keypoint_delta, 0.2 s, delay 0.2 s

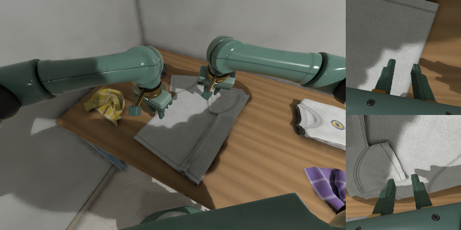R 149 397 396, 9 94 33, -97 0 26, 28. L -55 405 294, 5 100 7, -80 0 60, 28. Base. Head -10 55. Camera 1278, 0 82 57, 100 0 0

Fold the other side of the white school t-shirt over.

R450505557494494523492493513 L465510475495501494495501494 B500500500
